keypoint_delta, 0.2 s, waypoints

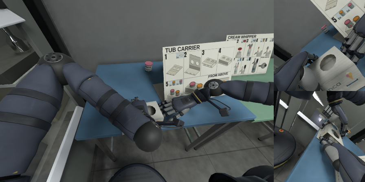R 195 455 260, -13 99 -1, -98 -13 -14, 28, tips 55 104 74, 27 144 97, 4 149 106, -18 145 97, -40 123 85. L 17 407 249, -5 96 29, 16 29 -94, 96, tips 16 20 119, 21 -106 124, 4 -106 125, -12 -102 122, -28 -102 104. Base. Camera 437, 0 71 70, 100 0 0

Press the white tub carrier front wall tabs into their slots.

R520494504502497499521504502t500500500i500500500m498481515r500500500 L501508499495499511497496501t500497501i500504500m500500500r500501501l501499500 B500500500
